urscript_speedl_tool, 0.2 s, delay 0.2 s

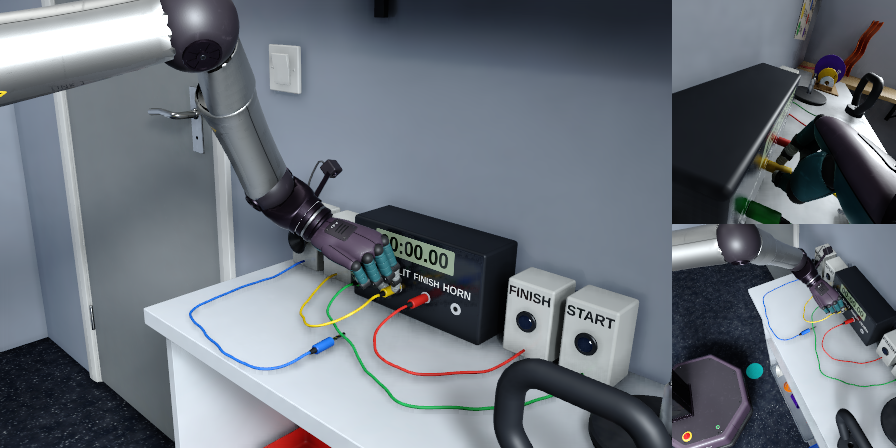R 82 415 944, 48 87 11, 66 -28 -70, 0, tips 14 36 124, 16 56 126, 7 45 63, -10 43 56, -22 42 51. Camera 469, 0 32 95, 100 0 0

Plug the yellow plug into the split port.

speedl(in_tool([-0.004, 0.003, -0.002, 0.00, 0.00, 0.00]), a=5)
rq_move(255)
set_thumb([-0.008, -0.041, 0.028])
set_index([-0.012, 0.041, 0.035])
set_middle([0.000, 0.000, 0.000])
set_ring([0.000, 0.000, 0.000])
set_little([0.000, 0.000, 0.000])
